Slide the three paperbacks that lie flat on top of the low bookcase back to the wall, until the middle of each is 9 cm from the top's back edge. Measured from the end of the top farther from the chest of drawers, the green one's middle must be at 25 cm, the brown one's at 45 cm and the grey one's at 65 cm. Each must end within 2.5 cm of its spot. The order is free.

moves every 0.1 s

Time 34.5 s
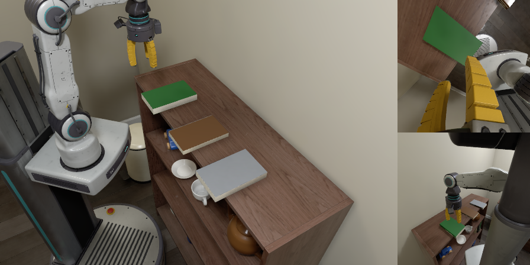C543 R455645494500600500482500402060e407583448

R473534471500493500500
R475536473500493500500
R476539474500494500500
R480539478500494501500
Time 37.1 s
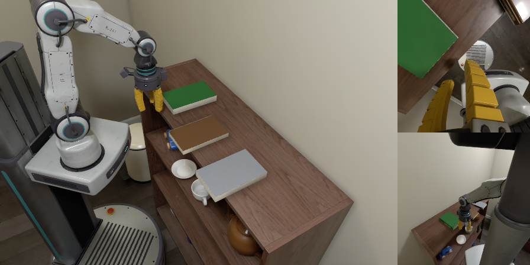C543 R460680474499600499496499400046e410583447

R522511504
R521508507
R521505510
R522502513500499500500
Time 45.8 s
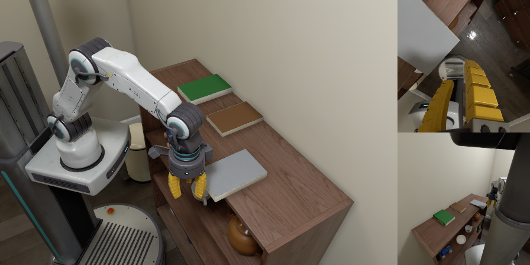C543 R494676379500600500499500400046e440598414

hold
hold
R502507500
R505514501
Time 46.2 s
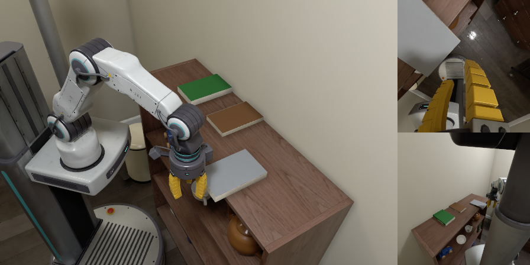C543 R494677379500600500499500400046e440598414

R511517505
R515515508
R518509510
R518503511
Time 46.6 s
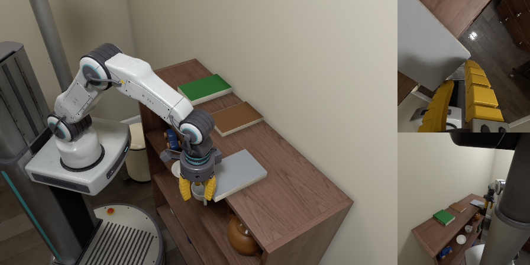C543 R501683383500600500499500400046e445602414

R521501514
R525501516
R527501518
R528501518
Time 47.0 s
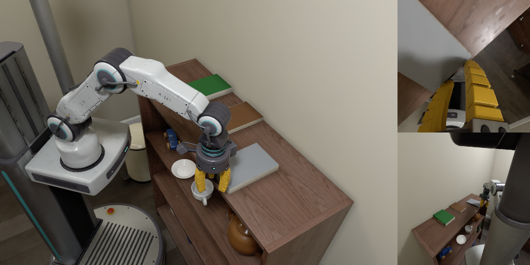C543 R512683390500600500499500400046e452606416

R528501517
R527501517
R527500517
R527500517
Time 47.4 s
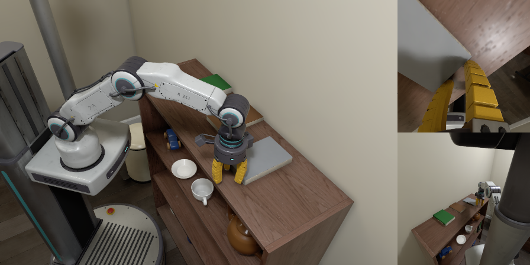C543 R522683397500600500499500400046e461613419

R524500515
R519500512
R514500509
R509500506
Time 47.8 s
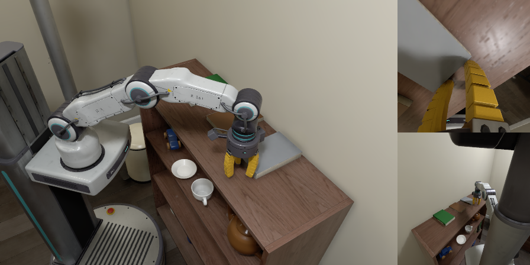C543 R531683402500600500499500400046e467622421

R505500503
hold
hold
R499499499
R498499498
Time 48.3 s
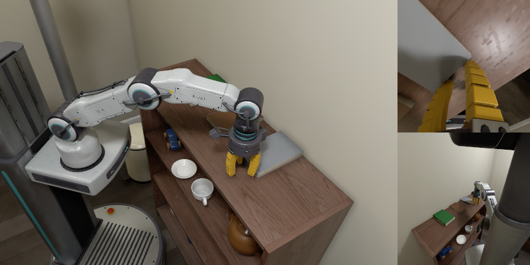C543 R533683403500600500499500400046e469623421

R494494496
R488488493500501500540
R479478488500500500540
R473470485500500500540
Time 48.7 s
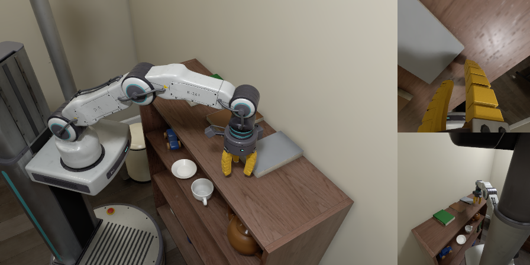C543 R528678401500600500499500400046e464617420

R471462483500500500540
R473460484500500501540
R478463486500500501539
R483469489
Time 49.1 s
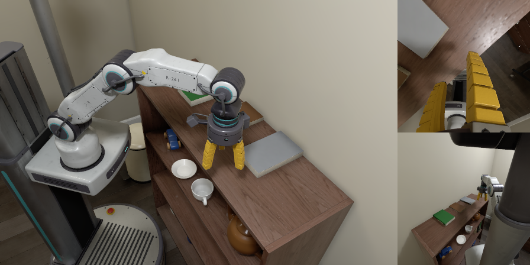C543 R517662394500600500499500400079e455608418

R488478493
R492486496
R496493498
R498498499500500500500
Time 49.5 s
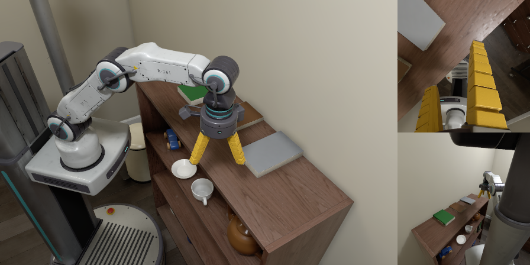C543 R513655392500600500499500400101e453606418

hold
hold
hold
R500500500
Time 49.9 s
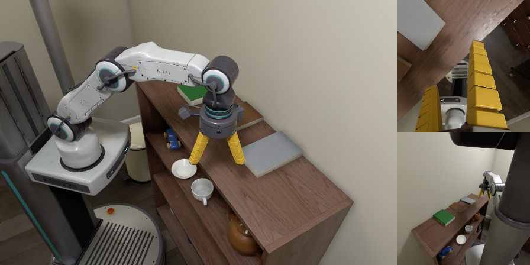C543 R513655392500600500499500400101e453606418

hold
hold
hold
hold
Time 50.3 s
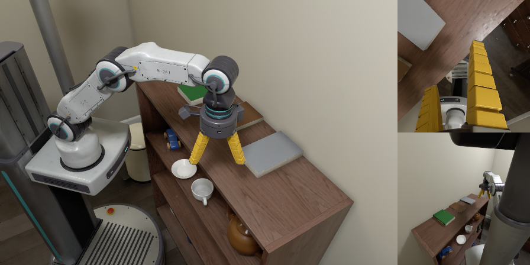C543 R513655392500600500499500400101e453606418

hold
hold
hold
hold
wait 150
done
